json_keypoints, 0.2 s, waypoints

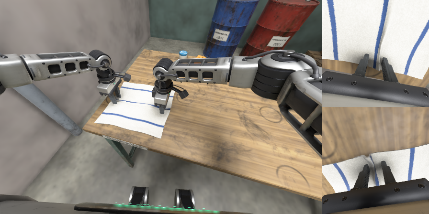R 465 11 16, 0 0 -100, -98 21 0, 31. L 514 247 16, 0 0 -100, -98 21 0, 33. Base. Head 3 52. Camera 115 4 465, 62 3 -78, 5 -100 0
{"right": {"points": [465.1, 10.7, 136.1, 489.7, 5.3, 16.0, 439.9, 15.8, 16.1]}, "left": {"points": [513.9, 246.9, 135.8, 488.2, 252.2, 15.7, 540.3, 241.2, 15.9]}, "base": [0.0, 0.0, 0.000], "head": [0.050, 0.899]}

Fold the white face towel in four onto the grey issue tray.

{"right": {"points": [465.3, 10.8, 135.4, 485.4, 6.2, 15.3, 444.5, 14.9, 15.4]}, "left": {"points": [513.0, 246.9, 133.8, 492.1, 251.1, 13.7, 534.5, 242.2, 13.8]}, "base": [0.1, 0.0, 0.000], "head": [0.048, 0.899]}
